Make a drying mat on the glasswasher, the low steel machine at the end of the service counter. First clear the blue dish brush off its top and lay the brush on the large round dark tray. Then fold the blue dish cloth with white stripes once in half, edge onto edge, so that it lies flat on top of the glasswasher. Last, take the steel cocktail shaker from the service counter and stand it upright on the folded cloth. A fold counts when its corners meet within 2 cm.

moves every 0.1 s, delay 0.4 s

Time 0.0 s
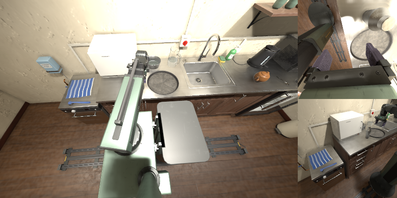C559 R488646388500600500493500600094e485597363

hold
B502500500
B508500500
B517500500
B525500500
B533501500
B540501500
B547500500
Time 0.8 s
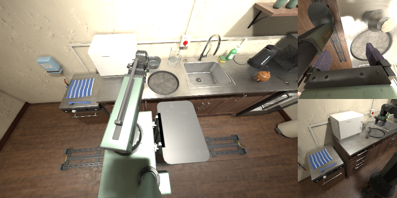C559 R488646388500600500493500600094e485597363

B552500500
B558500500
B562501499
B565501499
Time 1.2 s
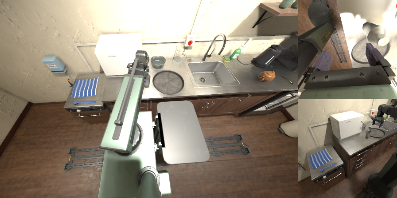C559 R488646388500600500493500600094e487597363

B567500500
B568501500
B569501500
B569500500
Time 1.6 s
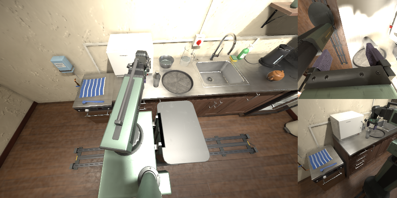C559 R488646388500600500493500600094e489597363

B567501500
B564501500
B561500500
B557501500
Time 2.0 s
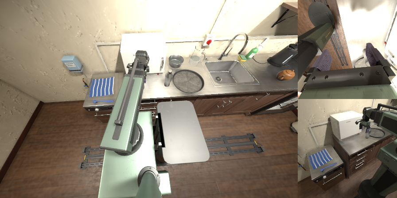C559 R488646388500600500493500600094e489597364

B551501500
B545500499
B539500499
B531501500
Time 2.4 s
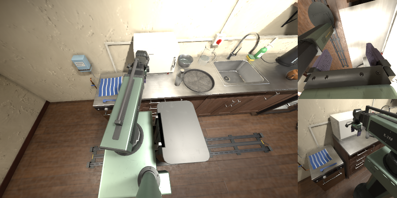C559 R488646388500600500493500600094e485597363

B523501500
B515500500
B508500500
hold
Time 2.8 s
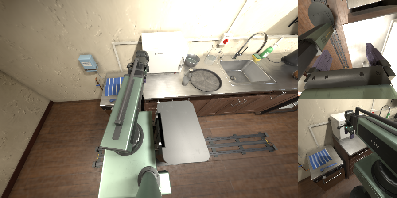C559 R489646388500600500493500600094e486597363

hold
hold
hold
hold
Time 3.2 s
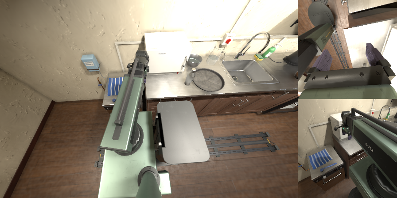C559 R488646388500600500493500600094e485597363

hold
R485500503500500500466
R468500506
R456500508
R451500508
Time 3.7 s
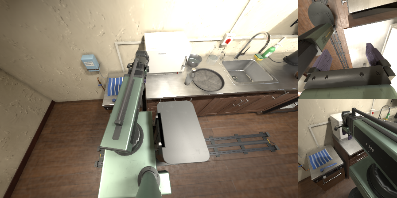C559 R488646388500600500493500600094e485597363

R449500509
R449500509
R448500509
R448500509500499501500
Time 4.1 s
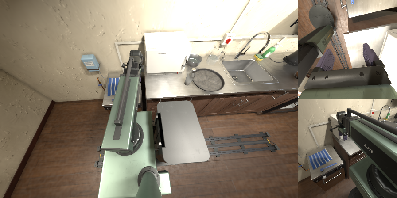C559 R476646390501600500493500600071e476597365

R448500510
R448500510
R448500509
R450500509
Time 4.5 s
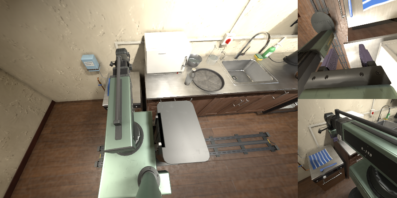C559 R454646394501600500493500600060e457597369

R457500508
R467500506
R482500503
R494500501
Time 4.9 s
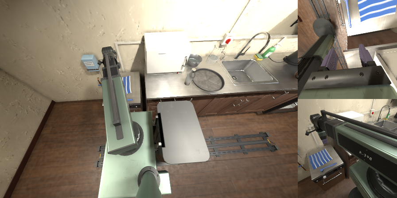C559 R431646398501600500492500600060e438597374

hold
hold
R500501500
R500503500
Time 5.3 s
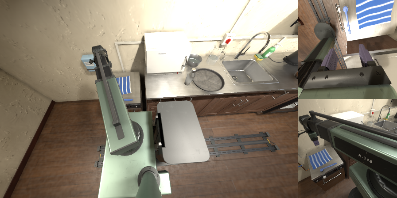C559 R416646401501600500492500600060e427597378

R500506500e500506500
R500510500e500510500
R500513500e500513500
R500516500e500516500
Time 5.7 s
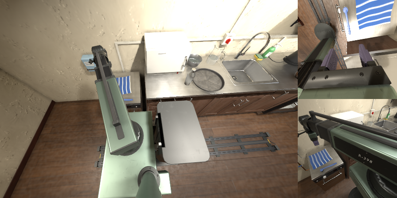C559 R416646401500600500492500600060e426597378

R500519500e500519500
R500522500e500521500
R500525500e500522500
R500527500e500522500
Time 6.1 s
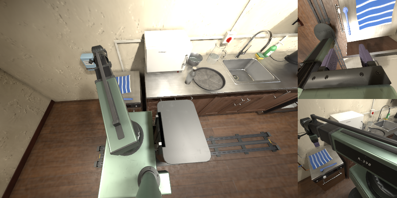C559 R416646401500600500492500600060e426596378

R500528500e500522500
R500528500e500521500
R500528500e500521500
R500528500e500521500
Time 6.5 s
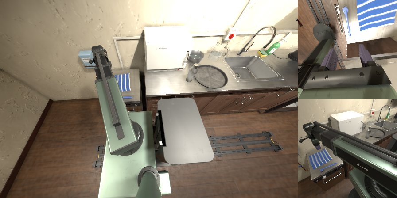C559 R416646401500600500492500600060e426596378

R500529500e500521500
R500528500e500521500
R500528500e500521500
R500528500e500521500
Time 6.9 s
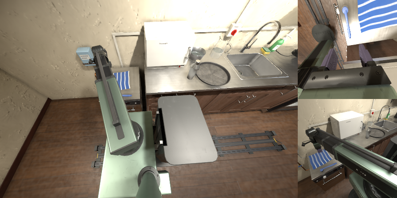C559 R416646401500600500492500600060e426597378

R500528500e500521500
R500529500e500522500
R500529500e500522500
R500529500e500521500
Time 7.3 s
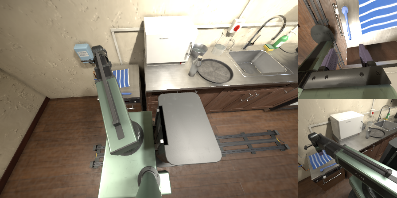C559 R416646401500600500492500600060e426596378

R500528500e500521500
R500528500e500521500
R500528500e500521500
R500529500e500521500
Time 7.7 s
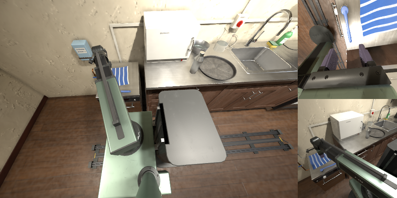C559 R416646401500600500492500600060e426596378

R500529500e500521500
R500529500e500521500
R500529500e500521500
R500529500e500521500
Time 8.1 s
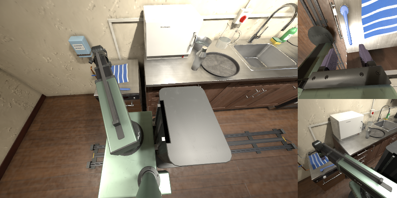C559 R416646401500600500492500600060e426596378

R500528500e500521500
R500528500e500521500
R500528500e500521500
R500528500e500521500
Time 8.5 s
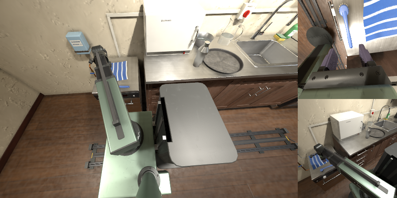C559 R416646401500600500492500600060e426597378

R500528500e500521500
R500528500e500522500
R500528500e500521500
R500528500e500521500
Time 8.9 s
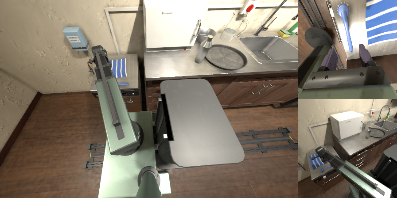C559 R416646401500600500492500600060e426596378

R500528500e500521500
R500527500e500521500
R500525500e500521500
R500522500e500521500
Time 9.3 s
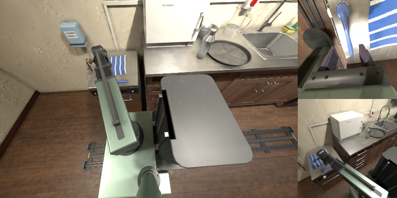C559 R416646401500600500492500600060e426596378

R500518500e500518500
R500512500e500512500
R500507500e500507500
R500504500e500504500
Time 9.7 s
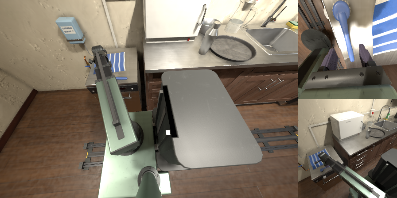C559 R416646401500600500492500600060e426596378

hold
hold
hold
R500504500e500504500
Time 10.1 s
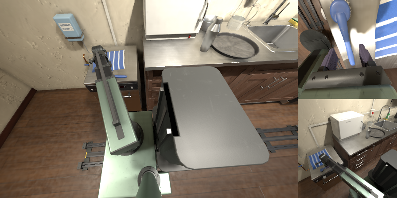C559 R416646401500600500492500600060e426597378

R500511500e500511500
R500519500e500518500
R500524500e500521500
R500525500e500522500
R500521500e500521500
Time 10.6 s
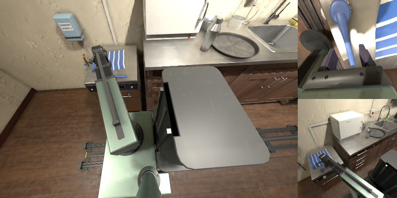C559 R416646401500600500492500600060e426597378

R500514500e500514501
hold
hold
hold
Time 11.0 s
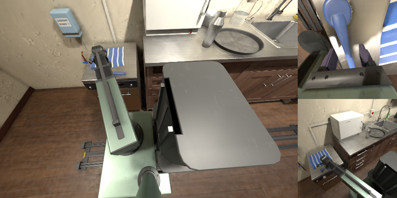C559 R416646401500600500492500600060e426597378

hold
hold
hold
R500501500
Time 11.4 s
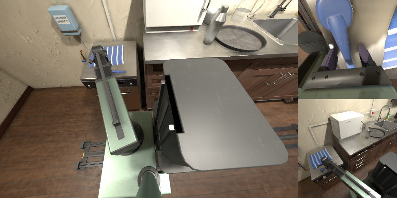C559 R416646401500600500492500600060e426597378

R500502500
R500503500
R500504500
R500504500
R500500500e500499500
R499501501
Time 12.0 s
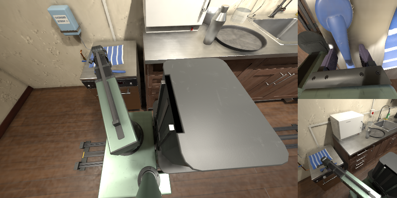C559 R416646401500600500492500600060e426597378

hold
hold
hold
hold
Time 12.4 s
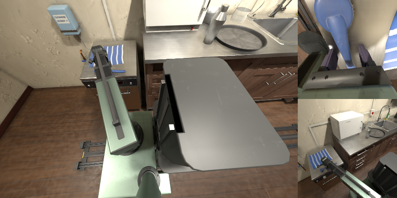C559 R416646401500600500492500600059e426597378

R499499501
R499497501
hold
R501498500
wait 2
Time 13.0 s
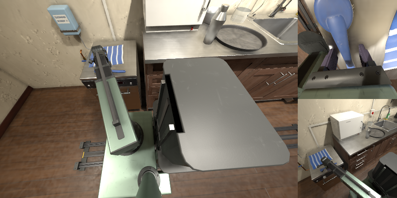C559 R416646401500600500492500600060e426597378

hold
R500500500500500500460
R499500500500500500460
R499500500500500500460
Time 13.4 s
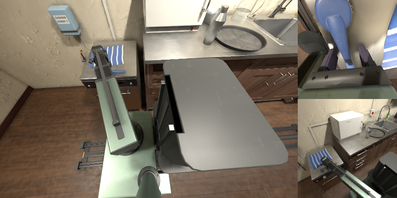C559 R416646401500600500492500600060e426597378

R500500500
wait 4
R500500500500500500460
R500500500500500500462
hold
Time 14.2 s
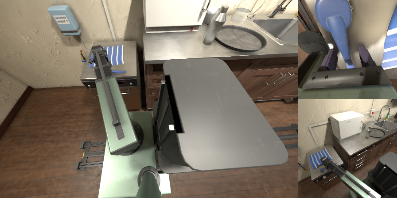C559 R416646401500600500492500600059e426597378

hold
hold
hold
hold
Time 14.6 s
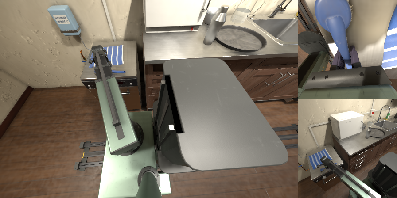C559 R416646401500600500492500600018e426597378

R500497500
R500493500e500493500
R500488500e500489500
R500484500e500484500
R500480500e500481500
R500476500e500479500
R500473500e500478500
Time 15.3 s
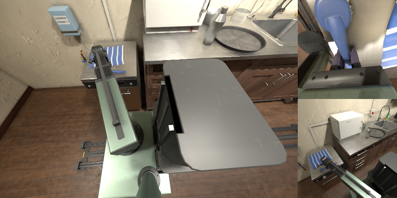C559 R416646401500600500492500600018e426597378

R500472500e500478500
R500472500e500479500
R500471500e500479500
R500471500e500479500
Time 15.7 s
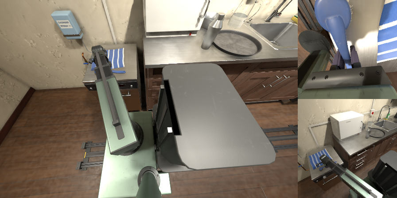C559 R416646401500600500492500600018e426597378

R500472500e500479500
R500472500e500479500
R500472500e500479500
R500472500e500479500
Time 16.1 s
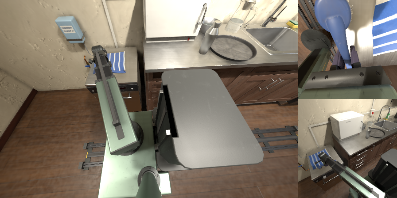C559 R416646401500600500492500600018e426597378

R500472500e500479500
R500472500e500479500
R500471500e500479500
R500471500e500479500
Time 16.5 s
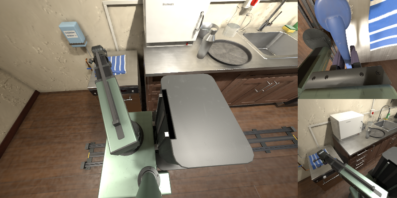C559 R416646401500600500492500600018e426596378

R500472500e500479500
R500472500e500478500
R500472500e500479500
R500471500e500478500
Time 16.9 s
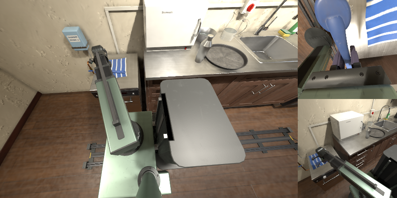C559 R416646401500600500492500600018e426597378

R500472500e500479500
R500472500e500479500
R500472500e500478500
R500475500e500479500
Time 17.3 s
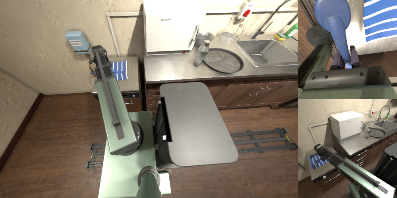C559 R416646401500600500492500600018e426597378

R500479500e500479500
R500485500e500486500
R500493500e500493500
hold
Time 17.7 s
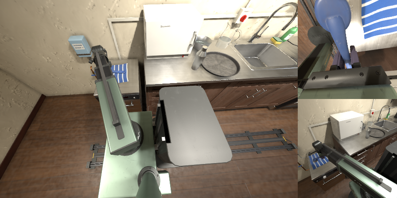C559 R416646401500600500492500600018e426597378

hold
hold
B497500500
B491500500
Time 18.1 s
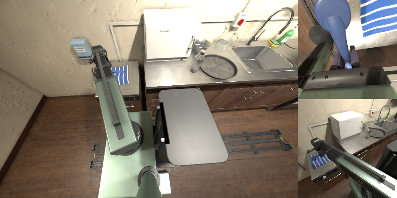C559 R416646401500600500492500600018e426597378

B482499500
B473499500
B465500500
B457500500
B451499500
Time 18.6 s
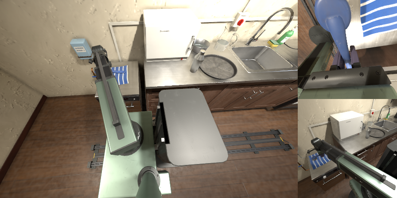C559 R416646401500600500492500600018e427597378

B446499500
B441500500
B437499501
B434499501
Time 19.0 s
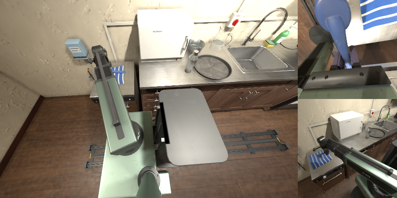C559 R416646401500600500492500600018e429597378

B432500500
B431499500
B431499500
B433499500
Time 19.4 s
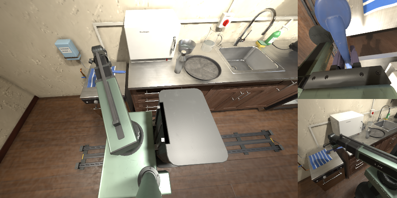C559 R416646401500600500492500600018e426597378

B436499500
B440500500
B444500500
B450499500
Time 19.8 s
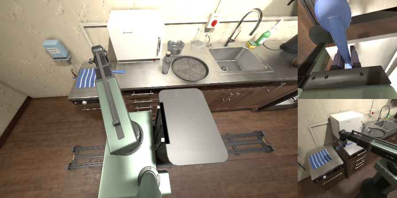C559 R416646401500600500492500600018e426597378

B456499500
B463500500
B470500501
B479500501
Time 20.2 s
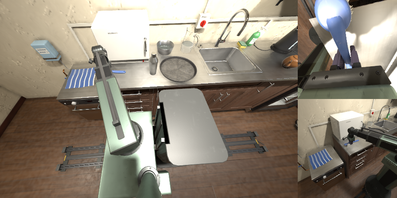C559 R416646401500600500492500600018e426597378

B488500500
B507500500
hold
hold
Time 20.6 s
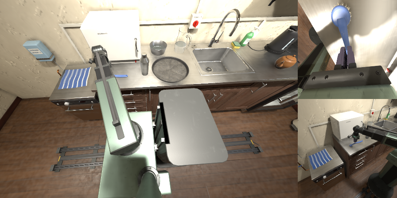C559 R416646401500600500492500600000e427597378

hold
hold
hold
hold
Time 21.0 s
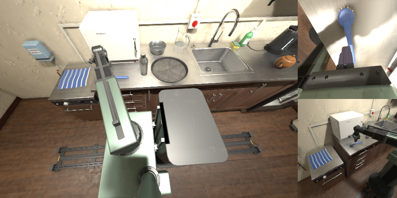C559 R416646401500600500492500600000e427597378

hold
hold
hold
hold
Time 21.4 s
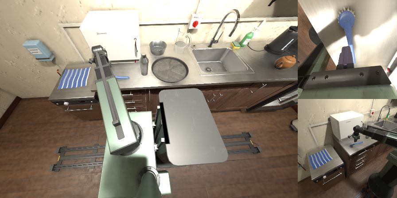C559 R416646401500600500492500600000e426597378

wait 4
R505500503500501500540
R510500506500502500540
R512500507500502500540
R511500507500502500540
